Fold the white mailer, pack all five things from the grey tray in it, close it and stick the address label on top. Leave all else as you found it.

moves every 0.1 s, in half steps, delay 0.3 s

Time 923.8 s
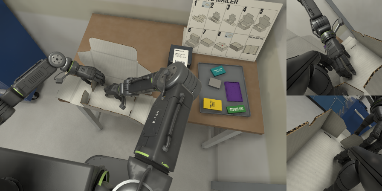C565 R465709342499600502409498542080t512492604i517586605m501587604r489587602l476585587e525607308 L444693355531595495407531517055t513494604i518427605m504426605r489426602l477425592e366655305

R504518493499498502500 L374480524501482520500
L377482529502472523500
L385488530502466525500
L402494532502462525500
L418500535502460525500
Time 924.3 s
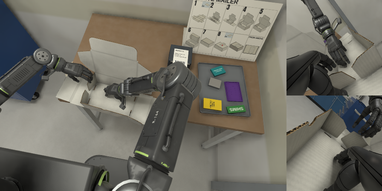C565 R465709342498600501409498542080t512492604i517586605m501587604r489587602l476585587e524607308 L423690358521598498403522509055t513494604i518427605m504426605r489426602l477425592e352649302

L441510547503458524500
L459520560505458525500
L476530564505458525500
L488538561503458524500
L497554550503458524500
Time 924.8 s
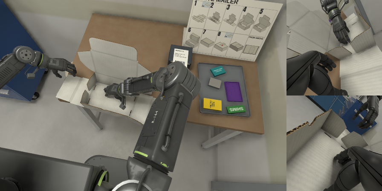C565 R465709342498600501409498542080t512492604i517586605m501587604r489587602l476585587e524607308 L406691367504600503402505481055t513494604i518427605m504426605r489426602l477425592e345644300

L502566541502460523500
R504516493 L503564524501472517500
R504512493 L504552511
R504506493 L501542498
R505502494 L501538490
